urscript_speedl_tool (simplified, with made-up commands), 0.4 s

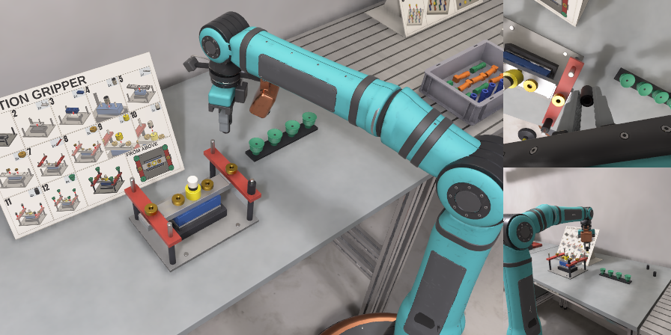R -21 850 969, 1 100 0, 23 -1 97, 18. Base. Camera 1031, 3 72 70, 100 -4 0

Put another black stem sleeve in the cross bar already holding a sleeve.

speedl(in_tool([0.031, -0.028, 0.010, 0.00, 0.00, 0.00]), a=5)
rq_move(225)
set_base([0.000, 0.000, 0.000])
